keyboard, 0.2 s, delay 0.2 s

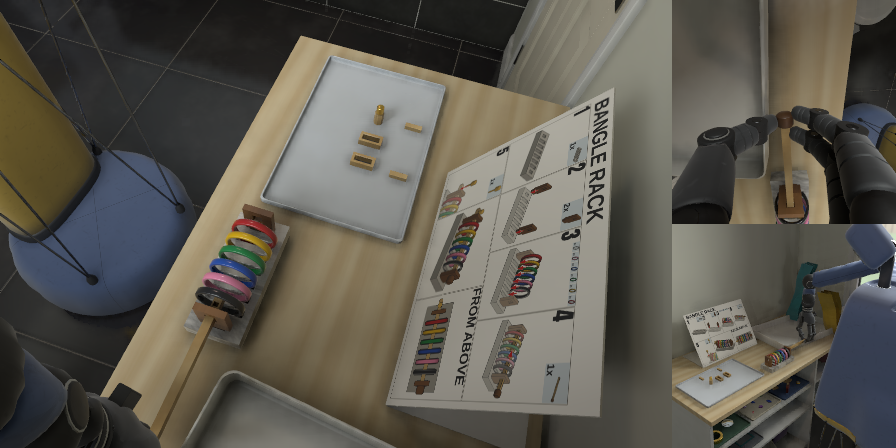R -184 603 41, 1 100 1, -91 0 42, 14, tips 0 -19 176, 15 19 178, -15 18 178. Base. Camera 678, 5 86 50, 100 -6 0

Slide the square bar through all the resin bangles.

> d4 w11 x14
